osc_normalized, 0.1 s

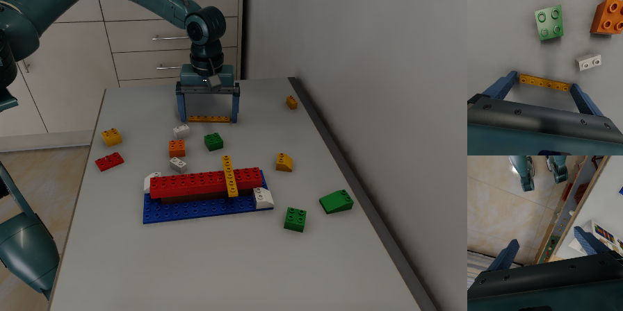R 351 -34 286, 0 0 -100, 0 100 0, 110. L 189 581 22, 0 0 -100, -68 -73 0, 107. Base. Camera 691 183 463, -54 52 -66, 68 73 2

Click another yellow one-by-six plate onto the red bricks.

[0.000, 0.000, 0.000, 0.000, 0.000, 0.000, -1.00, 0.000, 0.000, 0.000, 0.000, 0.000, 0.000, -0.55, 0.000, 0.000, 0.000]
